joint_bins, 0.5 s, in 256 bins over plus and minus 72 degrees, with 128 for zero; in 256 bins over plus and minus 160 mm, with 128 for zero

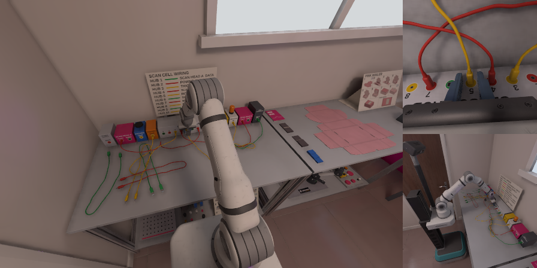R joints -6 47 91 -6 21 11, 731 65 49, 36 0 -93, -1 100 0, 26. Torso joints 572. Base. Camera 3 132 727, 70 -16 -70, -22 -97 0

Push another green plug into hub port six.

127 125 129 127 130 130 65 128 128 128 128
